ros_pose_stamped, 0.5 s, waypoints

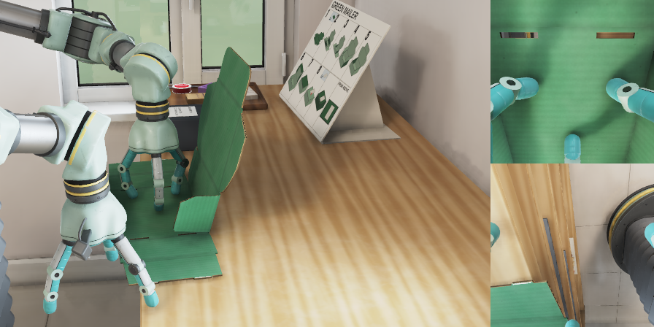R 422 -308 799, 8 10 -99, -80 60 0, 142, tips 0 -82 147, 71 41 147, -71 41 147. L 503 32 798, -1 -1 -100, 82 58 -1, 74, tips 0 45 146, 39 -22 147, -39 -22 147. Base. Camera 495 -1341 1355, 12 93 -34, 99 -13 0
right_pose: {position: {x: 0.4215, y: -0.3084, z: 0.7992}, orientation: {x: -0.449, y: 0.892, z: 0.027, w: 0.058}}
right_gripper: {position: 0.1421}
right_thumb: {thumb_x: 0.0000, thumb_y: -0.0821, thumb_z: 0.1469}
right_index: {index_x: 0.0711, index_y: 0.0413, index_z: 0.1466}
right_middle: {middle_x: -0.0708, middle_y: 0.0413, middle_z: 0.1467}
left_pose: {position: {x: 0.5028, y: 0.0323, z: 0.7976}, orientation: {x: -0.461, y: -0.887, z: 0.004, w: 0.002}}
left_gripper: {position: 0.0740}
left_thumb: {thumb_x: 0.0000, thumb_y: 0.0450, thumb_z: 0.1460}
left_index: {index_x: 0.0391, index_y: -0.0223, index_z: 0.1467}
left_middle: {middle_x: -0.0391, middle_y: -0.0222, middle_z: 0.1466}
base: {forward: 0.0000, left: 0.0000, turn_left: 0.000}

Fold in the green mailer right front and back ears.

right_pose: {position: {x: 0.4153, y: -0.2773, z: 0.7983}, orientation: {x: -0.427, y: 0.902, z: 0.029, w: 0.059}}
right_thumb: {thumb_x: 0.0000, thumb_y: -0.0816, thumb_z: 0.1467}
right_index: {index_x: 0.0708, index_y: 0.0411, index_z: 0.1468}
right_middle: {middle_x: -0.0715, middle_y: 0.0410, middle_z: 0.1465}
left_pose: {position: {x: 0.5019, y: 0.0336, z: 0.7885}, orientation: {x: -0.462, y: -0.887, z: -0.001, w: 0.002}}
left_gripper: {position: 0.0729}
left_thumb: {thumb_x: 0.0000, thumb_y: 0.0449, thumb_z: 0.1470}
left_index: {index_x: 0.0372, index_y: -0.0207, index_z: 0.1476}
left_middle: {middle_x: -0.0388, middle_y: -0.0233, middle_z: 0.1469}
base: {forward: -0.0001, left: 0.0001, turn_left: 0.000}
